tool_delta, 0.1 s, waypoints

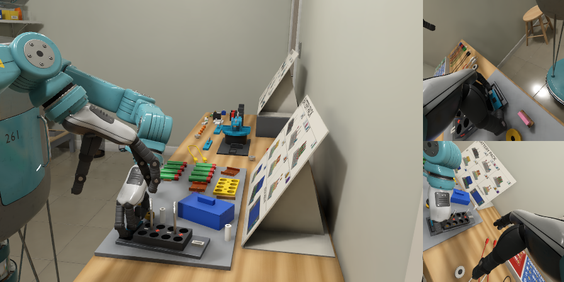R -151 245 568, 0 100 0, 98 0 21, 96, tips 15 -12 123, 21 106 124, 4 106 125. L -157 418 738, 4 99 10, 27 -11 96, 33, tips 15 -14 110, 15 -80 111, 6 -43 74. Camera 442, 1 28 96, 100 -2 0

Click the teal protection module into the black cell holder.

R500500500501500501500 L500500501500500500490t500495500i500506500m500500499
